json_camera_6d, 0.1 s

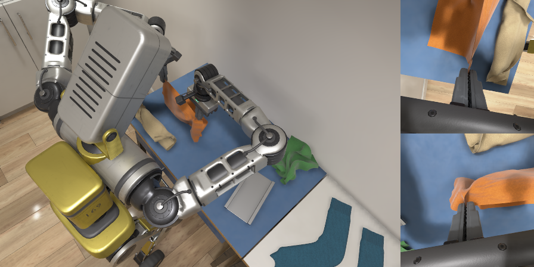R -4 -66 1010, -11 52 85, -64 -69 33, 2. L -144 -217 1084, 2 65 76, -76 50 -41, 2. Base. Camera 1789, 11 -52 -85
{"right": {"position": [-0.004, -0.066, 1.010], "rotation": [-0.757, 0.510, -0.410, -0.644, -0.688, 0.333], "gripper": 0.002}, "left": {"position": [-0.144, -0.217, 1.084], "rotation": [0.646, 0.569, -0.509, -0.763, 0.502, -0.407], "gripper": 0.002}, "base": [0.000, 0.000, 0.000]}

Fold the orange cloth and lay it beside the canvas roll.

{"right": {"position": [0.003, -0.070, 1.011], "rotation": [-0.756, 0.512, -0.407, -0.645, -0.687, 0.334], "gripper": 0.000}, "left": {"position": [-0.136, -0.221, 1.084], "rotation": [0.646, 0.569, -0.509, -0.763, 0.504, -0.405], "gripper": 0.005}, "base": [0.000, 0.000, 0.000]}
